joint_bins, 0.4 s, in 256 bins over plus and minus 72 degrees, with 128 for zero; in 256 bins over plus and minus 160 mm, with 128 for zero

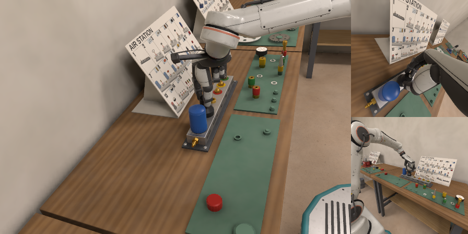R joints -18 15 84 -63 89 60, 662 70 99, 1 2 -100, 51 -86 -1, 27, tips 22 42 176, 34 91 178, 9 90 177, -14 61 80, -31 60 72. Torso joints 249. Base. Camera 396 801 598, 38 -72 -58, -92 -37 -13

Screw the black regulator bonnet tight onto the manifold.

127 132 123 124 137 131 57 126 115 131 129 136 130 128 135 130 128 128 128 128 128 128 128 128 128 128
